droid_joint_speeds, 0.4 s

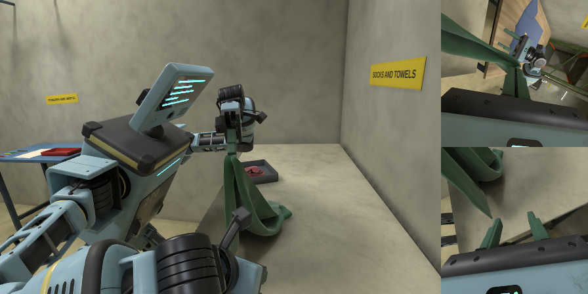R joints 114 75 -71 97 128 -73 -56, 519 -337 976, 19 72 -67, 97 -26 0, 50. L joints 123 1 -51 91 -98 75 99, 464 -172 1162, 14 -81 -57, 10 -57 82, 3. Torso joints 332. Base. Camera 595 -671 1326, -29 92 -28, 96 28 -9

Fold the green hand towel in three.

[-0.16, 0.24, 0.02, 0.44, 0.07, 0.21, -0.03, 0.33, 0.00, 0.00, 0.00, 0.00, 0.00, 0.00, 0.00, 1.00, 0.000, 0.000, 0.000, 0.000]
